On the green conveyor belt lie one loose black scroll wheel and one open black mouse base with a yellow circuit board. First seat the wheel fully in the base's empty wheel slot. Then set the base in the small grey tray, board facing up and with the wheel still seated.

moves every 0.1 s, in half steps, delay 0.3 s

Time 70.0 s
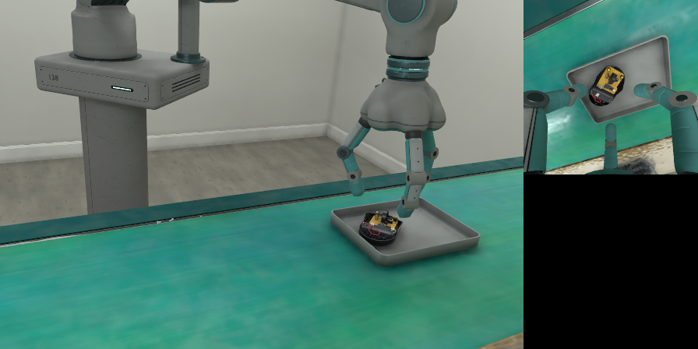C523 R553575418507600494589491456088t500446679i546527679m454527679e481504503

R473452526
R470454527
R469456529
R469460529
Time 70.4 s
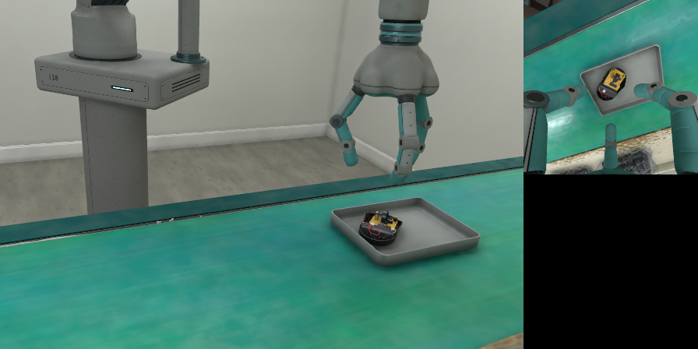C523 R549563423507600494589491456088t500446679i546527679m454527679e477484506

R473468526
R477478521
R485486516
R492490510
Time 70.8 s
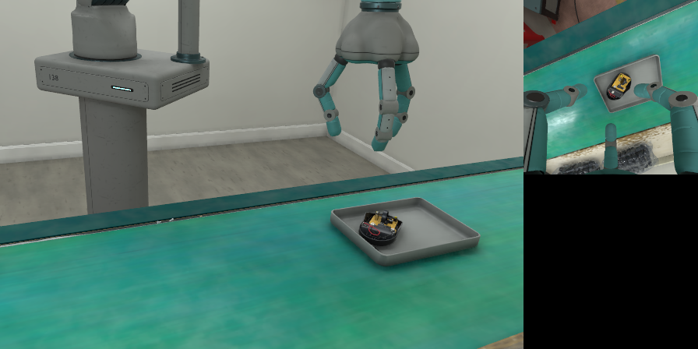C523 R541553429507600494589491456088t500446679i546527679m454527679e471467512

R496498505
hold
hold
hold
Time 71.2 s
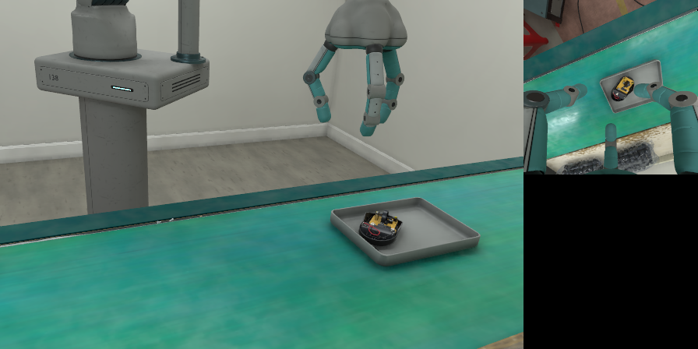C523 R538550432507600494589491456088t500446679i546527679m454527679e467459515

hold
hold
R502502501
R499500502
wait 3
